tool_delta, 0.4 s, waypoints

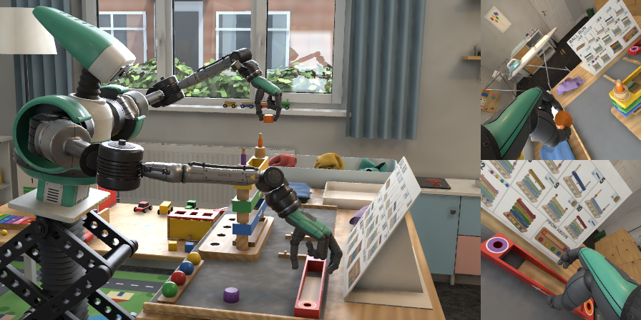R 171 478 1237, -1 100 -5, 98 0 -19, 64, tips 15 7 125, 24 86 125, 7 86 125, -10 40 66, -21 39 59. L 96 212 1880, 0 100 0, -95 0 32, 19, tips 15 -22 124, 15 -69 125, 6 -44 67, -10 -42 59, -21 -40 54. Base. Camera 549, 0 19 98, 100 -1 0

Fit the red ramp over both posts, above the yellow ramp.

R500500541500500500499t500500500i500500500m500500500r500500500l500500500 L500500500500500500484t500495499i501505499m500500500r500500500l500500500 B500500500
